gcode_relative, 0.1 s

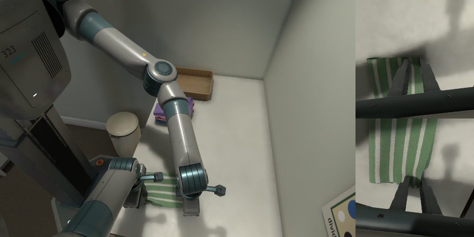R 434 -164 15, 3 11 -99, 10 -99 -11, 23. L 605 -153 14, -1 10 -99, 20 -97 -10, 24. Base. Camera 623 -423 772, -14 66 -74, 98 19 -1

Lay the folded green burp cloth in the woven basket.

T1 G91 G1 X0.1 Y1.5 Z-0.4 A0.7 B-0.1 C0.0 S19.5
T2 G91 G1 X-0.2 Y1.1 Z0.0 A0.9 B-0.1 C0.0 S20.4
